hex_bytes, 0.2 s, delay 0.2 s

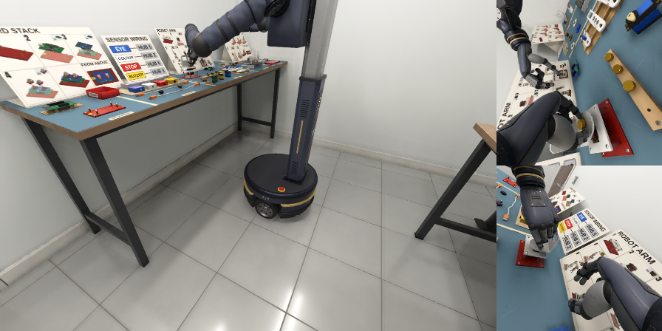R -332 160 1642, -24 96 -12, -86 -26 -44, 33, tips 15 23 125, 24 71 125, 7 71 125, -10 41 66, -22 39 60. L -362 201 1459, -47 87 11, -24 -1 -97, 12, tips 15 -29 124, 15 -68 126, 6 -44 70, -10 -40 63, -21 -39 57. Base. Camera 1127, 1 55 83, 100 -2 0

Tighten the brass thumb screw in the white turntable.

800800800800800800A788008008008008008008008008008008008008008008008037F87F761A7FD48FF308007E87FA8048207F4800800800800800800800800800800800800
